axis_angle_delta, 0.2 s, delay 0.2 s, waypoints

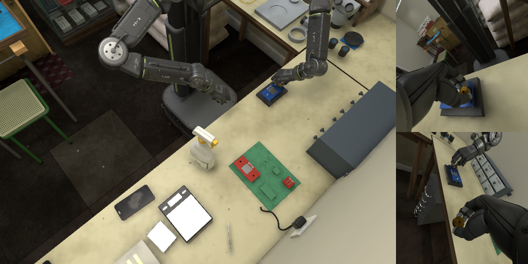R 379 -232 909, 0 0 -100, 71 71 0, 18, tips 12 23 104, 20 54 105, 5 53 105, -9 36 47, -18 35 43. L 480 52 868, -1 0 -100, 91 41 0, 15, tips 16 -25 104, 20 -52 105, 5 -55 105, -9 -36 47, -18 -35 43. Base. Camera 783 -713 1903, -32 29 -90, 67 75 0

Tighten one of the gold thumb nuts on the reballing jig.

right position: 0.0 0.0 0.0; gripper: 0.4; thumb: 0.1 1.2 -0.3; index: -0.1 -0.7 -0.2; middle: 0.0 -0.3 -0.1; ring: 0.1 -0.1 0.0; little: 0.1 -0.1 0.1
left position: 0.1 -0.2 0.2; rotation: 0.03 -0.88 -0.47 0.2; gripper: 0.1; thumb: -0.2 -0.3 -0.1; index: -0.1 0.1 0.0; middle: 0.0 0.3 -0.1; ring: 0.1 0.1 0.0; little: 0.0 0.0 0.0
base: 0.0 0.0 0.0
